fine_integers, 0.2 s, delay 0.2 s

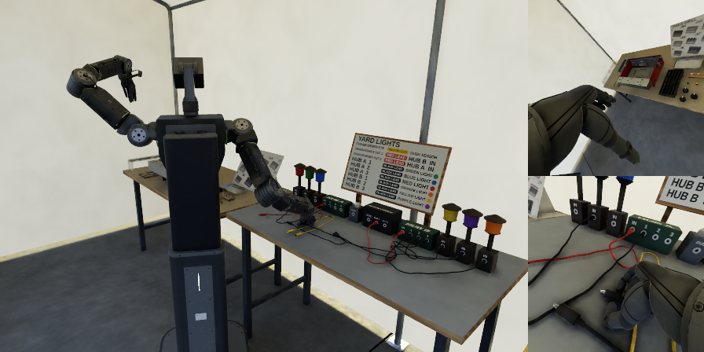R 165 -525 818, 40 27 -88, 57 -82 0, 15, tips 14 20 90, 14 59 91, 5 37 62, -9 34 55, -18 33 50. L 478 306 1434, 0 0 -100, -100 0 0, 81, tips 13 10 103, 18 -89 104, 3 -90 105, -11 -90 102, -24 -88 86. Base. Camera -1462 -54 1570, 95 -16 -28, -16 -99 0
16478,-52530,81844,-27753,-8653,-7145,1526,1385,1986,9030,1411,5855,9107,543,3688,6201,-852,3373,5521,-1797,3267,4998,47834,30591,143450,22213,-22202,8,8060,1266,1036,10330,1775,-8905,10425,335,-8955,10525,-1055,-9011,10210,-2365,-8789,8573,0,0,0

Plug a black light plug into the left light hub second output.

16516,-52536,81762,-27756,-8653,-7151,802,1485,2486,9030,1514,5348,9143,544,3688,6210,-857,3356,5553,-1739,3263,4931,47849,30570,143449,22218,-22207,6,8060,1266,1036,10330,1775,-8905,10425,335,-8955,10525,-1056,-9011,10210,-2365,-8789,8573,7,2,1
